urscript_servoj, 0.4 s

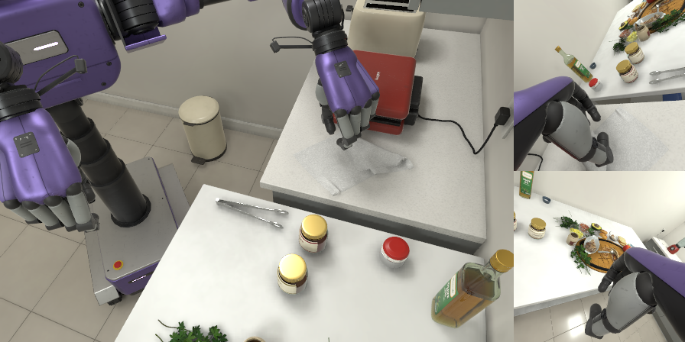R joints 111 10 -85 106 71 -97 94, 657 84 1130, 0 0 -100, 100 0 0, 18, tips 29 51 196, 29 114 198, 11 76 130, -18 70 116, -37 68 105. L joints 126 100 -111 114 80 -60 10, 638 736 1019, 10 3 -99, -99 11 -9, 16, tips 29 -52 196, 29 -113 198, 11 -76 129, -17 -70 116, -37 -69 104. Torso joints 416. Camera 1203 285 1754, -59 21 -78, 42 91 -7
servoj([1.9343, 0.1712, -1.4813, 1.8529, 1.2326, -1.6901, 1.6451]) # right
rq_move(228) # right
set_thumb([0.029, 0.051, 0.196]) # right
set_index([0.029, 0.114, 0.198]) # right
set_middle([0.011, 0.076, 0.130]) # right
set_ring([-0.018, 0.070, 0.116]) # right
set_little([-0.037, 0.068, 0.105]) # right
servoj([2.2065, 1.7420, -1.9427, 1.9914, 1.4013, -1.0462, 0.1700]) # left
rq_move(230) # left
set_thumb([0.029, -0.052, 0.196]) # left
set_index([0.029, -0.113, 0.198]) # left
set_middle([0.011, -0.076, 0.129]) # left
set_ring([-0.017, -0.070, 0.116]) # left
set_little([-0.037, -0.069, 0.104]) # left
set_torso([0.416])

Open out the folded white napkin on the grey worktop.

servoj([1.9351, 0.1706, -1.4809, 1.8514, 1.2343, -1.6910, 1.6436]) # right
set_thumb([0.029, 0.050, 0.196]) # right
set_index([0.029, 0.113, 0.198]) # right
set_ring([-0.018, 0.071, 0.116]) # right
servoj([2.1644, 1.7513, -1.9296, 1.9842, 1.6313, -1.0870, -0.1623]) # left
set_index([0.029, -0.112, 0.198]) # left
set_middle([0.011, -0.076, 0.130]) # left
set_torso([0.415])
